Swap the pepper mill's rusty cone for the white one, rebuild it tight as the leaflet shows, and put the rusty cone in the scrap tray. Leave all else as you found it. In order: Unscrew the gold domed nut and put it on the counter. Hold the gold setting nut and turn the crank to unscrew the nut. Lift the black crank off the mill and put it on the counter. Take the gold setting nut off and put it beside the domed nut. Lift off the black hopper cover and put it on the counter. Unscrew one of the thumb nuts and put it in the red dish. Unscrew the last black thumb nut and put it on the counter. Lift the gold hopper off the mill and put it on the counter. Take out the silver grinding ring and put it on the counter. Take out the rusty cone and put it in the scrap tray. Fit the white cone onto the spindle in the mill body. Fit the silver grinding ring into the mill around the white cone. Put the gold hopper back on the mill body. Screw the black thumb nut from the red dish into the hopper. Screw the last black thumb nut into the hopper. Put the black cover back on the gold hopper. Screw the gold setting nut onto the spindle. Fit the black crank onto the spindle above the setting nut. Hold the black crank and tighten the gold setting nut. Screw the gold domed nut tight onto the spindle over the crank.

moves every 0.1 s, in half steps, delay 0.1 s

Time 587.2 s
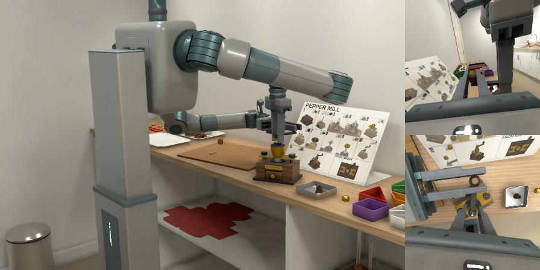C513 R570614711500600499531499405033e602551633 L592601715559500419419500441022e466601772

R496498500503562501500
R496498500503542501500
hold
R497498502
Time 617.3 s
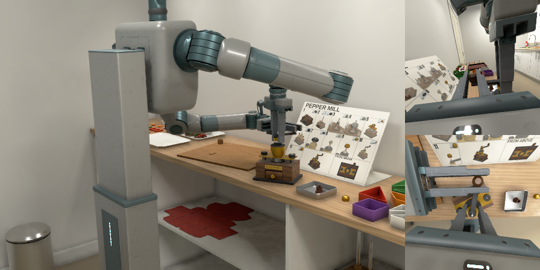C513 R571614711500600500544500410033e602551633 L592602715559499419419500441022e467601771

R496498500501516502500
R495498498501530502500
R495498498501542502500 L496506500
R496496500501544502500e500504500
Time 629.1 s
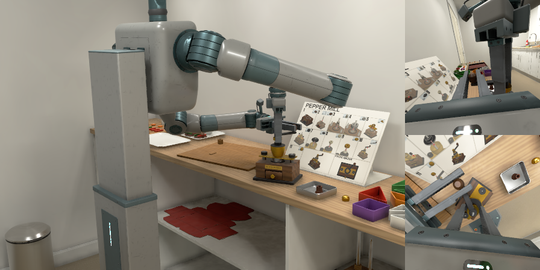C513 R570612711500600500493500400044e602553633 L591601716559500419419501441022e466601772

hold
R496486498
hold
R497496499
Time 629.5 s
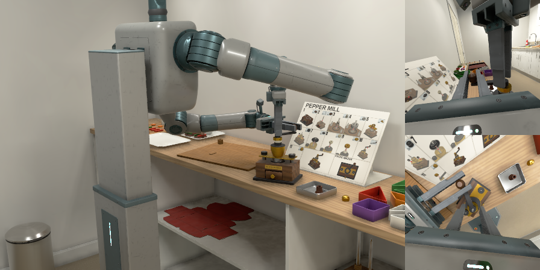C513 R571606711500600500493500400044e603550634 L591601715559500419419501441022e466601772

hold
hold
R497482499500486500500
R497466499500470500500
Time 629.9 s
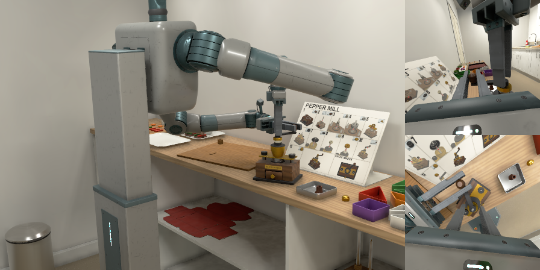C513 R571606711500600500493500400044e603550634 L591601715559500419419501441022e466601772

R497452499500458500500
R499450494500452500500e510460501
R511458478500452500500
R525472458500450500500
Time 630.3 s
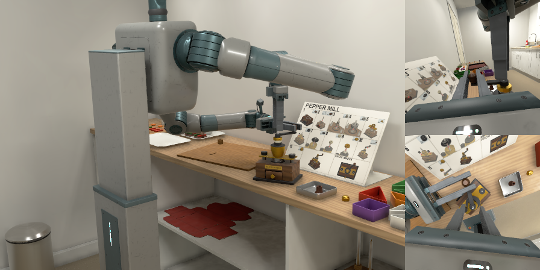C513 R571600711500600500512500401044e604546634 L591601715559500419419501441022e466601772

R538484442500450500500
R543492434500450500500
R545494433500452500500
R544498436500452500503
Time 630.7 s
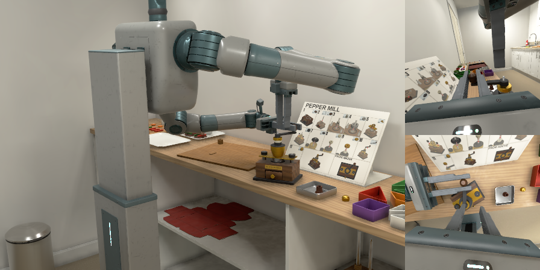C513 R576597704500600500538500408044e606541625 L591601715559500419419501441022e466601772

R542506440500452500500
R539516443499450498495
R538524446499450498500
R538528446499450498500
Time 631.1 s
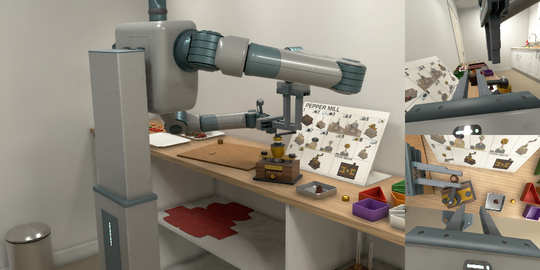C513 R583598694500600501561501421042e606540613 L591601715559500419419501441022e466601772

R538528446500450500500
R540528445500450500500
R537528444500452500500
R538530442499452498500
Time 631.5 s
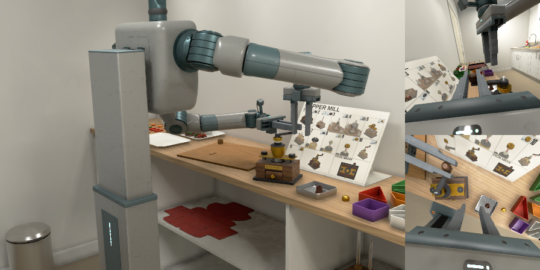C513 R588602687500600500578500438042e605540602 L591601715559500419419501441022e466601772

R536530443499452498500
R537532444499450498500
R537532444500450500500
R536532443500450500500
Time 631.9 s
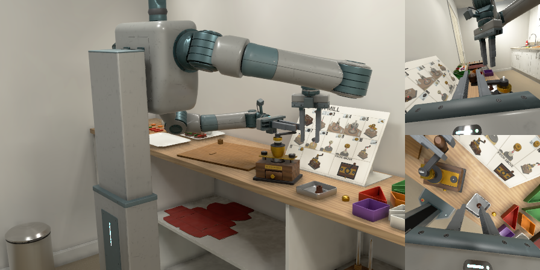C513 R595607677500600500593500464042e602540592 L591601715559500419419501441022e466601772

R537530444500450500500
R536530445500450500503
R535532448502450499500
R534536451501452497495e486492460
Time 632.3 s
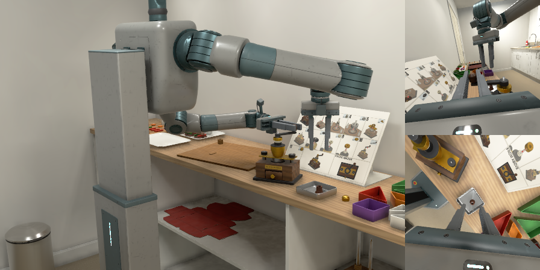C513 R601612669499600500599501487042e600539583 L591601715559500419419501441022e466601772

R532542452501452497500
R531544453499452498500
R531546453500450500500
R531546453500450500500
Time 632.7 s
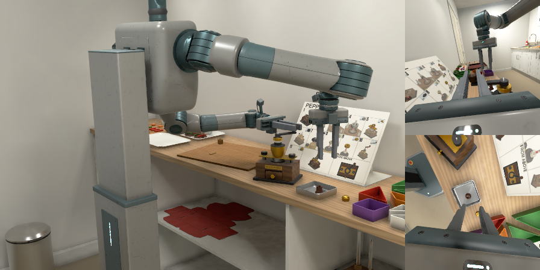C513 R607619660500600500599500517040e597539576 L591601715559500419419500441022e466601772

R531546453500450500500
R531544453499450498500
R531544453501452497500
R528544456501450497500
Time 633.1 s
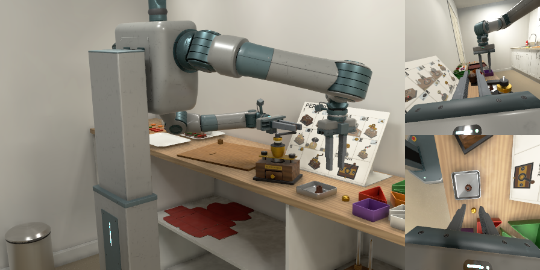C513 R611626654499600500592501540040e595539572 L591601715559500419419501441022e466601772

R523540464502452499500
R516536475500450500500
R511534482500450500500
R507530487499450498500
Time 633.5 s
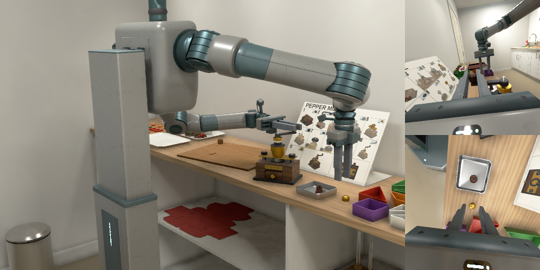C513 R616634646499600500576500565040e593540569 L591601715559500419419501441022e466601772

R507530489499452498500
R507528489499454498500
R505520493500466500500
R502510495
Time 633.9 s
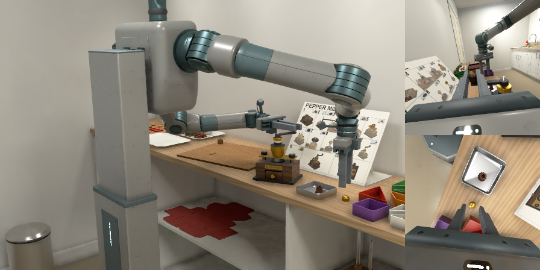C513 R618639645500600500556500583040e593541569 L591601715559500419419501441022e466601772

hold
hold
hold
hold
